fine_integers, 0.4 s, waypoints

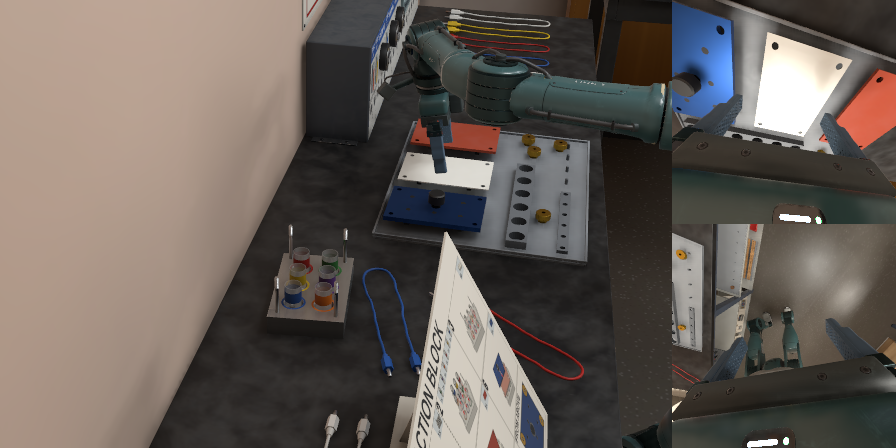R 383 -165 327, 0 0 -100, 0 -100 0, 110. L 531 393 71, -11 -17 -98, 86 -52 0, 110. Base. Camera -882 1143 889, 79 -31 -52, -35 -94 2
38251,-16531,32707,31413,1,6,11000,53083,39338,7070,26416,14952,-2670,10966,0,0,0

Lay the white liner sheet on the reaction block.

38215,-16515,32692,31417,-1,0,11000,53890,38145,6374,26644,14470,-2798,10966,-3,-1,-2
